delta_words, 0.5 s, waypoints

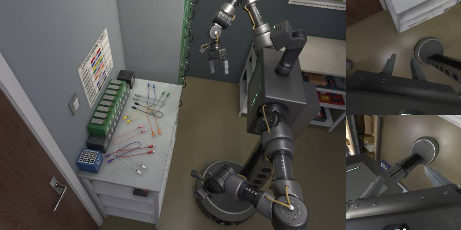R 298 869 1037, 24 83 -50, -45 55 71, 110. L 177 1088 432, -18 97 19, 72 0 69, 40. Base. Camera 1348, 3 77 63, 100 -5 0

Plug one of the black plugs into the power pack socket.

R away 2 tipaway 0 L left 1 away 2 tipaway 0 B510499406
